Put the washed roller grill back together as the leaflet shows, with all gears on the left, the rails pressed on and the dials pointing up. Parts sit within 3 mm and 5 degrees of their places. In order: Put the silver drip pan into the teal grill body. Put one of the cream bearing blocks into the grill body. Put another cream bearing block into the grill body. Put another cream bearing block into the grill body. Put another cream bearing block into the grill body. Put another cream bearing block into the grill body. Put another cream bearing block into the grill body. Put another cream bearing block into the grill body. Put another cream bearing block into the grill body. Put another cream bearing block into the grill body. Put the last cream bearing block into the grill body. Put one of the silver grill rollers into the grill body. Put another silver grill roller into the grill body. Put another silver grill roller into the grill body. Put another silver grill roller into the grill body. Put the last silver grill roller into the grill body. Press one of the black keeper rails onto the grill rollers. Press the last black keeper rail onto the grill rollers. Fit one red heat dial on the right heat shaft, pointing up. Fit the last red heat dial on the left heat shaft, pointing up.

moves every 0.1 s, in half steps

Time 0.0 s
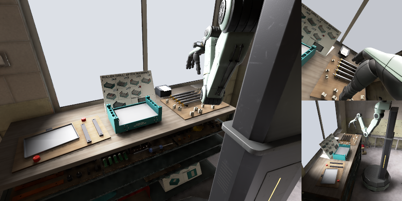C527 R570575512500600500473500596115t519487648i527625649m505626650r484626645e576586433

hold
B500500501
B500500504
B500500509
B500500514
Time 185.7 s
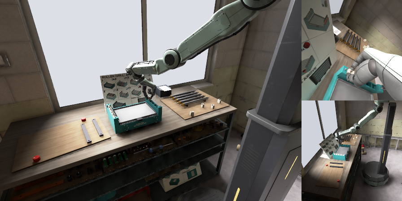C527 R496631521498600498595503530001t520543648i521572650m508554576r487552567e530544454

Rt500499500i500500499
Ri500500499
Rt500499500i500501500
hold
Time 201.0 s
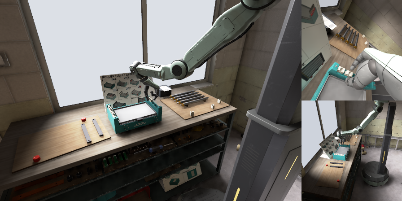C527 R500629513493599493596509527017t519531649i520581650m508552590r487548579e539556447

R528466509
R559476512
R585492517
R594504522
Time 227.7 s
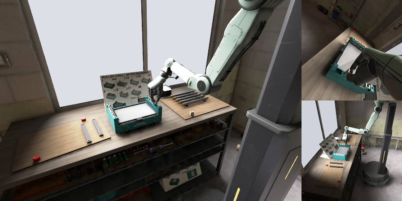C527 R506625497501600500407501464001t520543649i522571650m508553580r487550571e572574438

hold
Rm500500502
hold
hold
R499502502498494506500
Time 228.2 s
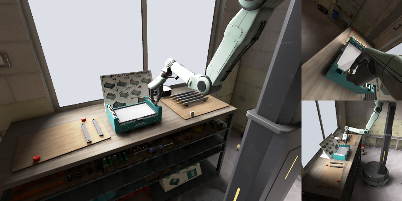C527 R506625497500600501407501464001t520542648i522571650m508553582r487550572e573574438

R499504502496490509500
R500506500498492506500
R500510500498494503500
hold
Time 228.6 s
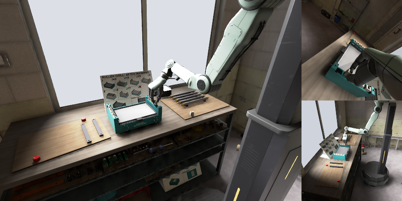C527 R505627497496600498409495458001t520542648i522571650m508553582r487550572e572573440

hold
hold
R502502501502500501500
R502506501500500503500
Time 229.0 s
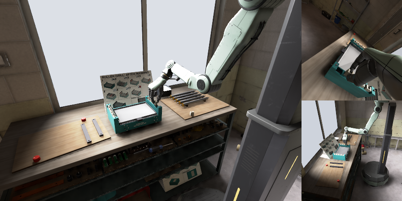C527 R505628497495600498409495458001t520542648i522571650m508553582r487550572e572573440

R502508501
R500512500
R498514499
R500512497
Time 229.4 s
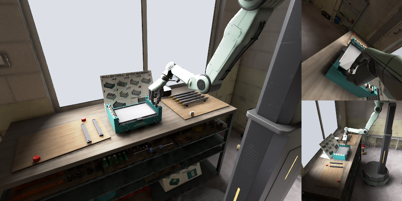C527 R505630497494600498409494458001t520542648i522571650m508553582r487550572e573573440

R501508498
R501506498
R500504500
hold
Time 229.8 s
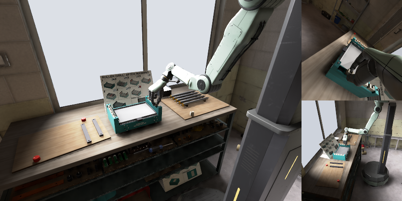C527 R506631497494600498409494458001t520543648i522571650m508553582r487550572e573573440

hold
Rt500502499i500497499r500500501
Rt500501500i500499500r500500501
Rt500499500i500501500r500500499
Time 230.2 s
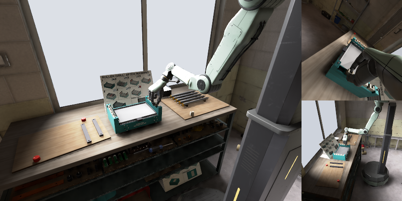C527 R505631497494600498409494458001t520542648i522572650m508553582r487550573e573573440

Rr500500499
Rt500499500i500501500
Rt500499500i500501500
Rt500496500i500503500
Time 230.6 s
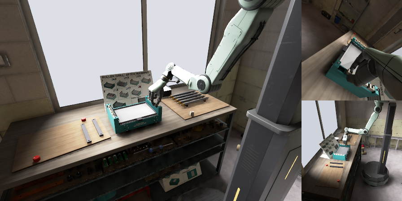C527 R505631497494600498409494458003t520541648i522573650m508553582r487550572e573573440

Rt500491500i499506500m500500502r500499502
Rt500489500i499507500m500499504r500499505
Rt500493500i499505500m500499504r500499506
Rt500498500m500499504
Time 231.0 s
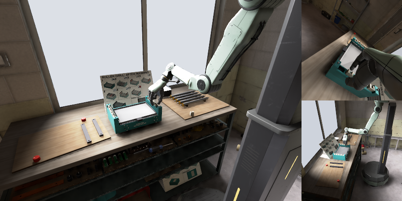C527 R505631497494600498409494458017t520531648i521580650m508552586r487549577e573573440

Ri499501500m499500503r500500503
Rm499500503
hold
hold
R500490500
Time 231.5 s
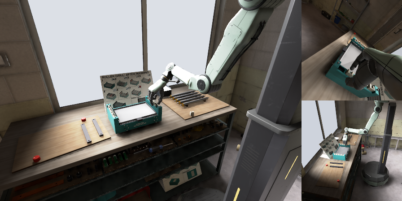C527 R505631497494600498409494458016t520531648i520581650m508552590r487549580e573573440

R502480501
R514472501500502500500
R529468502500506500500
R544474501500516500500
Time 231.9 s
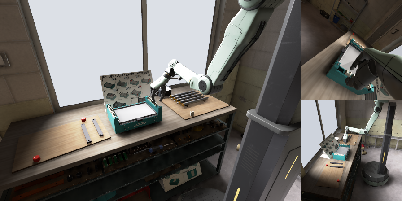C527 R510625497494600499408494462016t520531648i520581650m508552590r487549580e574574439

R553486500500524500500
R548498499498528499500
R540504500500530497500
R536508500500532497500
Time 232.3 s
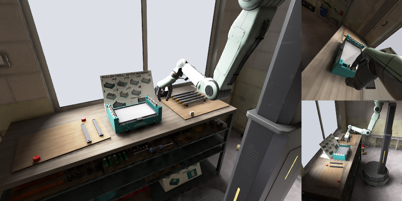C527 R520624498495600499402495483016t520531648i520581650m508552590r487549580e581578430

R534510498500534497500
R534510498500532497500
R534510498500532497500
R532510502500532497500
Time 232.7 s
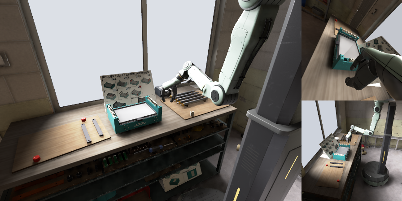C527 R528627498496600500400496509016t520531648i520581650m508552590r487549580e585580421

R530508503500532497500
R530508503501532496500
R530510500501532496500
R530510500500532497500
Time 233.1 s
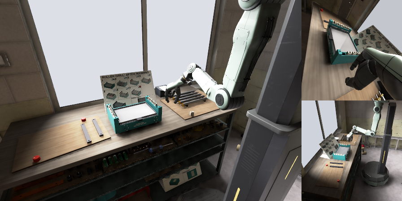C527 R535629499499600500406499534016t520531648i520581650m508552590r487549580e588581412

R533510500500532497500
R534510498500534497500
R534510498500532497500
R533508500501532498500
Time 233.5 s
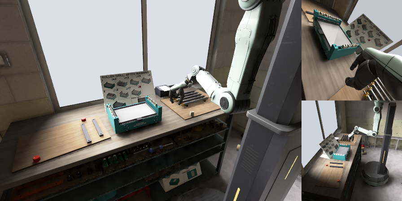C527 R542631499500600499418500557016t520531648i520581650m508552590r487549580e590582404

R533510500501532498500
R536512500501532498500
R540512500501532498500
R540510500501532498500
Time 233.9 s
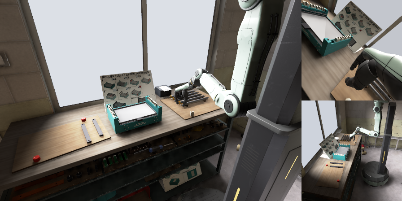C527 R551633500500600500435500576016t520531648i520581650m508552590r487549580e592582397

R539506502501534498500
R540508503500534500500
R542508502500532500500
R537508501501532498500
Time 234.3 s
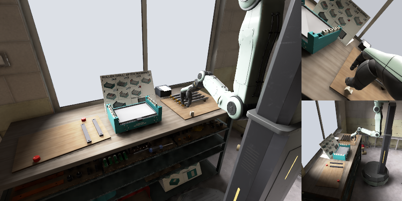C527 R560635501500600500456500590016t520531648i520581650m508552590r487549580e593581391

R536508500501532498500
R536510500500532497500
R534512501500532497500
R531522499500526500500
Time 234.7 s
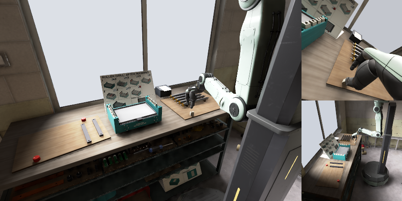C527 R568637501500600499480501598016t520531648i520581650m508552590r487549580e593581387

R527532498500520500500
R521530499501512498500
R514524501501506498500
hold
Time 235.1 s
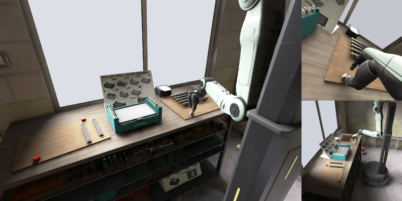C527 R573643501500600499488500599016t520531648i520581650m508552590r487549580e593580385

R502504501
hold
hold
R500498500
hold
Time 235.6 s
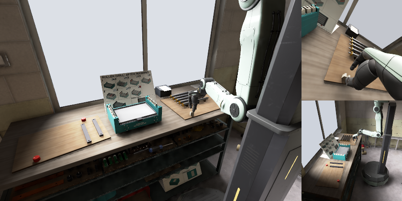C527 R573644501500600500488500599016t520531648i520581650m508552590r487549580e593580385

hold
hold
R503506500
R504514501
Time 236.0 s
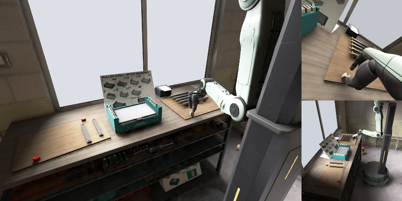C527 R573645501500600500488500599016t520531648i520581650m508552590r487549580e593580385

R504518501
R503522502
R503522502
R502520501
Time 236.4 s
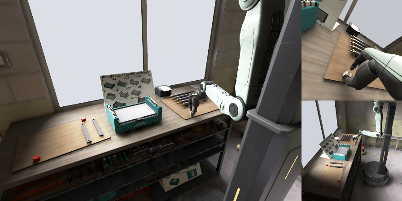C527 R574649502500600500488500599016t520531648i520581650m508552590r487549580e592581386

R501516498
R500512500
hold
R500502500
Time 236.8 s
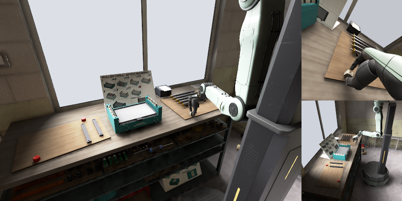C527 R574652502500600500488500599016t520531648i520581650m508552590r487549580e592581386

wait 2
Rt499503500i500496500
Rt500504500i501494500
Rt500504500i501494500
Rt500503500i500494500
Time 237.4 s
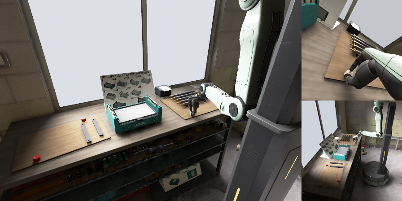C527 R574651502500600500488500599009t520535648i521575650m508552590r487549580e592581386

Rt500503500i500494500
Rt500503500i501494500
Rt500503500i501494500
Rt500504500i501494500
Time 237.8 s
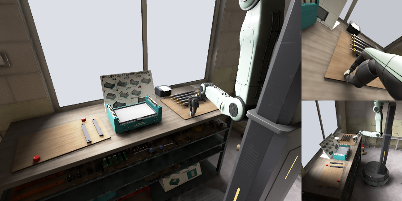C527 R574651502500600500488500599003t520538649i522569651m508552590r487549580e592581386

Rt500499500i500496500
Rt500503499i500495498m500500499r500500499
Rt501506498i501494497m501500496r500500496
Rt501509498i501494498
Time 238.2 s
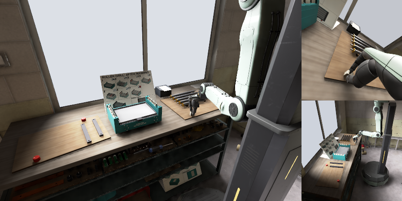C527 R574651501500600500488500599002t520538648i522567650m508552587r487549577e592581386

Rm500500496r500500496
Rt500507499m500500496r500500497
Rt500503500i501495499m500500496r500500497
Rm500501497r500501498
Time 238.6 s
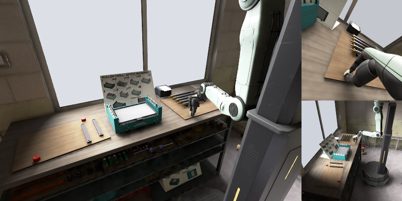C527 R574651502500600500488500599000t520540649i522566651m508552582r487549573e592581386

hold
R500498500t500504499i500496499
R498492499
R497482500i501495498m500500501r500500501
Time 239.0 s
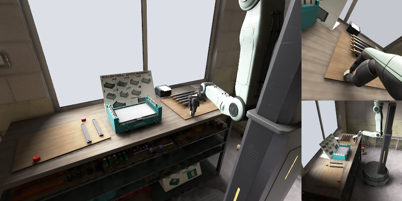C527 R574650501500600500488500599000t519541649i522565651m508553581r487550572e592581386

R497472500500498500500
R494460498500492500500
R488448499498488499500
R481452498498482499500
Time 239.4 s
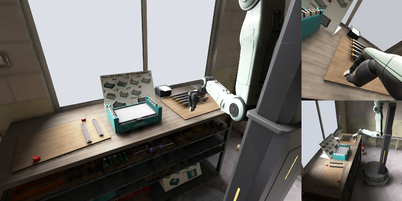C527 R572640501501600500481500598000t519540649i522564650m508553582r487550573e593580386

R474468498500474500500
R470482497500468500500
R467488497499468502500t501505499
R465490496499468502500i500495499m500500499r500500499
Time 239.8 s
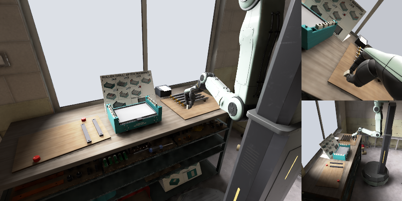C527 R565636500501600500458501591000t519541649i522564650m508553582r487550573e592581388

R464492495499468502500t501506499i501494499m500500498r500500498
R464492495499468502500r500501498
R465490493499468502500m500500498
R465490493500468500500
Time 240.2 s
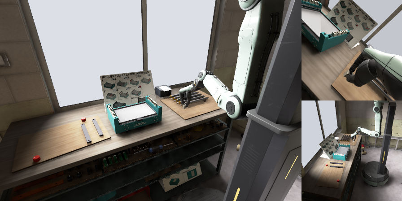C527 R556634498501600500437501577000t518540649i523563650m508553579r487551571e592581392

R465490496500468500500
R464492495499468502500i500496498
R464490495499468502500t502506498
R466488494499468502500i501495498
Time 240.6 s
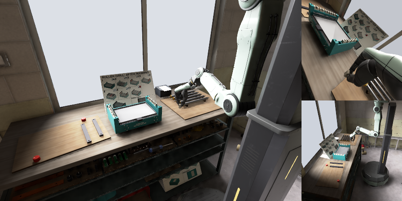C527 R548632497501600500419501559000t518541648i522564650m508553579r487551571e592582398

R466488494499470502500r500500499
R465488496499470502500
R464486495499468502500i500496499
R465486496500468500500i500495498
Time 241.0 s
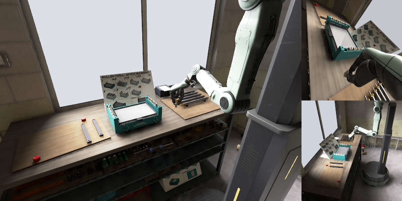C527 R540629495501600500407501538000t518541648i522564650m508553579r487551570e590582404

R467486497500468500500
R468484496499468502500t502505499
R468484496499468502500t502504499i501496499m500500501r500500501
R468484496499468502500i501497499m500500502r500499502
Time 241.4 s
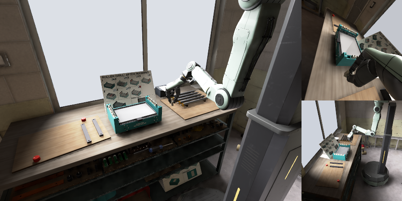C527 R532626494501600501401500513000t518541648i522564650m508553580r487551571e588581413

R468484496500470500500i501496499
R468482496500470500500i500495499
R468482496497468500500i500496499
R467484497497468500500
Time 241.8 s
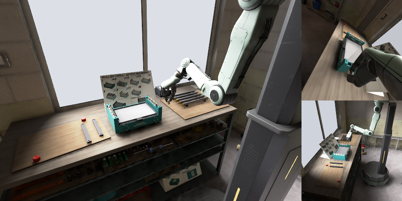C527 R525622492501600501401501489000t518541648i522563650m508553581r487550572e584580421

R466486499499468502500
R462488496500472500500t502505499i501496498
R455490493500478500500t502506499i501495498
R449496491500482500500m500500499r500501499
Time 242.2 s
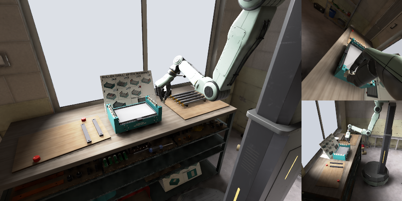C527 R516620491501600501405501469000t518541648i522563650m508553581r487550572e579578429

R449502491500484500500
R459512494499488502500
R478520499499494502500m500500499
R492520501r500500499
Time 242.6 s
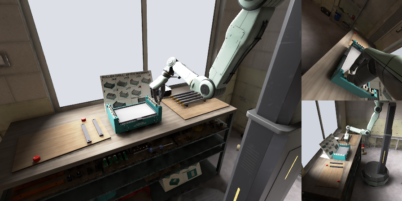C527 R509623490501600500408501461000t518541648i522564650m508553580r487551571e575576432

R496516499t501504499i500495499
R498510499t501503499i500496499m500500501r500500501
R500504500m500500502r500499502
hold
